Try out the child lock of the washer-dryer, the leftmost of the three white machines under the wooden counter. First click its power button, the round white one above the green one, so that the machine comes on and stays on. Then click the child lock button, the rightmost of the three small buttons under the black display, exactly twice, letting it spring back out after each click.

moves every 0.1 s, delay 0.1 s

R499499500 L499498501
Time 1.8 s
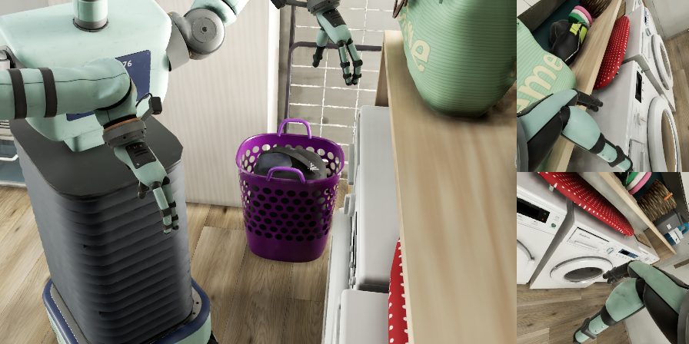C535 R459639426500600498558499419081t513490603i518589604m503589605e377585415 L537614502500600500440500580080t513510603i518411604m503410605e513569595

Rt506503501i500503499m500501500
Rt531522501i501508497m500508499
Rt549548489i503521488m500519496
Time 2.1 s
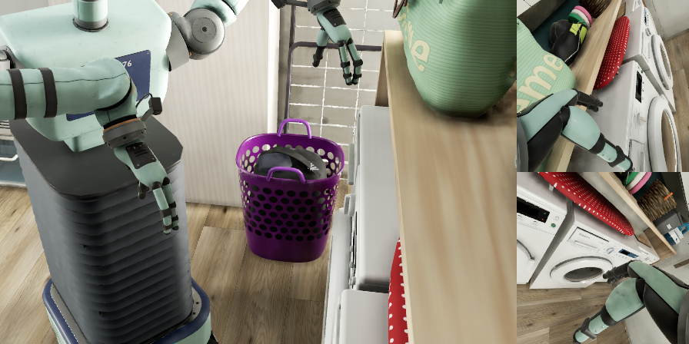C535 R459639426500600499558499419081t514490604i518589604m503590605e377585415 L537614502500600500441500580080t513510603i518411604m503410605e513569595

Rt543570472i504527481m500530487
R499498501t511576460i504523481m500529483
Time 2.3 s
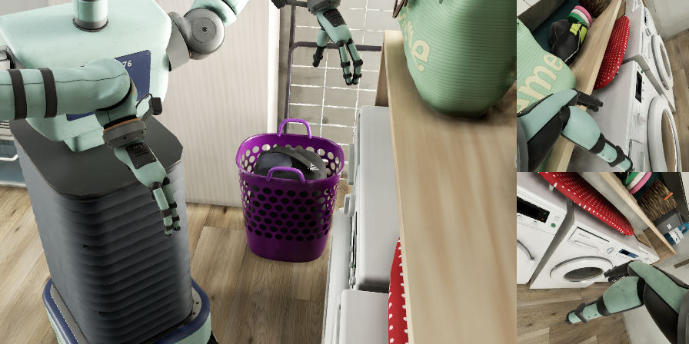C535 R459639426500600499558499419078t541507604i519597601m503598604e377585415 L537614502500600500441500580080t513510603i518411604m503410605e513569595

Rt488557467i502514486m500516489
Rt485530482i501503497m500508493
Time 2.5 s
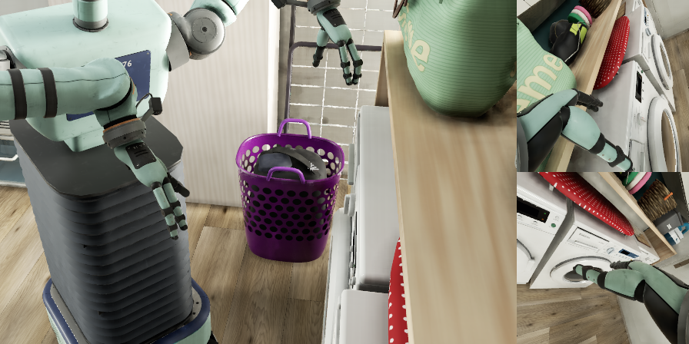C535 R459639426500600499558499419049t566555582i521615588m503618595e377585415 L537614502500600500440500580080t513510603i518411604m503410605e513569595

Rt490509495i501502498
Rt494498506i501494506m500482511
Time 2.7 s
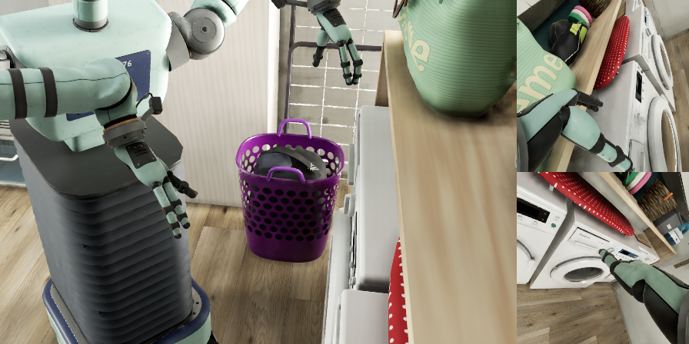C535 R459639426500600499558499419026t554583564i522618585m503625590e377585415 L537614502500600500440500580080t513510603i518411604m503410605e513569595

Rt492491512i502484512m501434513
Rt485486514i501477516m501411482
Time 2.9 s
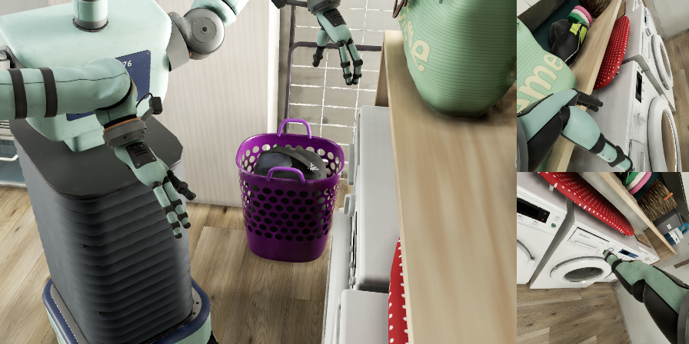C535 R459639426500600499558499419024t550584565i523618585m503623591e377585415 L537614502500600500440500580080t513510603i518411604m503410605e513569595

Rt479485510i501482511m501431452
Rt484492504i500489506
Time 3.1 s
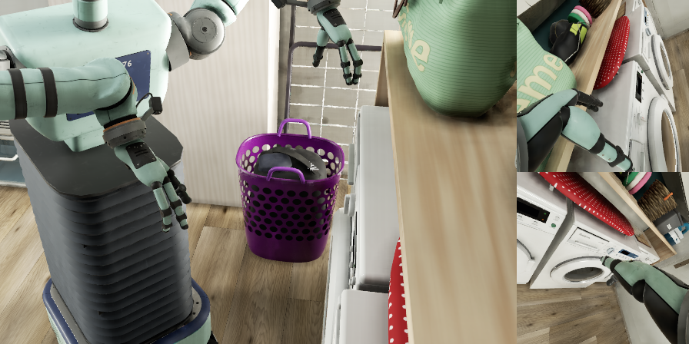C535 R459639426500600499558499419000t544577575i524604596m504564602e377585415 L537614502500600500440500580080t513510603i518411604m503410605e513569595

Rt491495501i500494502
Ri500497501
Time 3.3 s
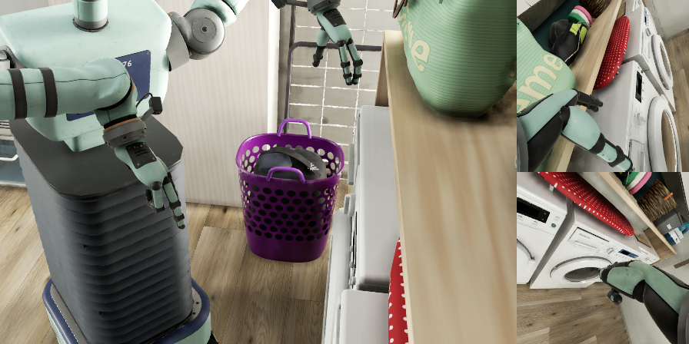C535 R459639426500600499558499419000t530569579i524595601m504534561e377585415 L537614502500600500440500580080t513510603i518411604m503410605e513569595

Rt500497500m500500498
R500501500500497498500
